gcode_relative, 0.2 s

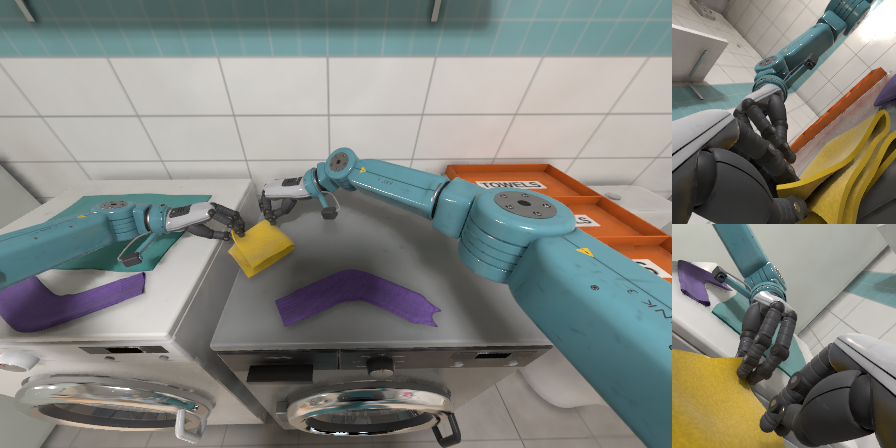R 629 153 55, 6 40 -91, 15 90 41, 0, tips 15 59 117, 21 42 122, 6 49 124. L 600 235 33, 17 -65 -74, -19 72 -67, 1, tips 15 -38 124, 21 -55 125, 4 -54 125. Base. Head 0 40. Camera 208 0 395, 76 0 -65, 0 -100 0

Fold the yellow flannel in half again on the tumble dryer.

T1 G91 G1 X-2.2 Y8.7 Z-1.7
T2 G91 G1 X0.0 Y0.0 Z0.0 A0.0 B0.0 C0.0 S0.0
